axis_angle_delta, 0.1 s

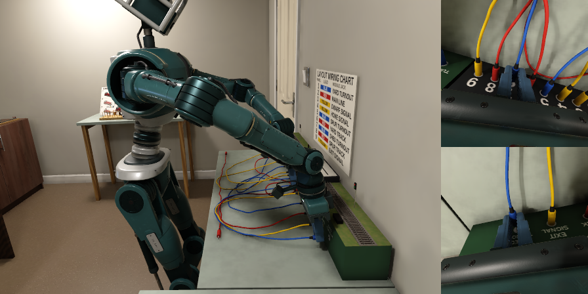R 520 -378 51, 18 0 -98, 0 100 0, 11. L 517 -57 50, 17 -14 -98, 0 99 -14, 11. Base. Camera 324 -1049 508, -6 95 -30, 100 5 -5

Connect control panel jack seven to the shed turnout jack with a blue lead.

right position: 0.4 0.0 0.0; gripper: 0.0
left position: 0.1 0.0 -0.1; gripper: 0.0
base: 0.0 0.0 0.0
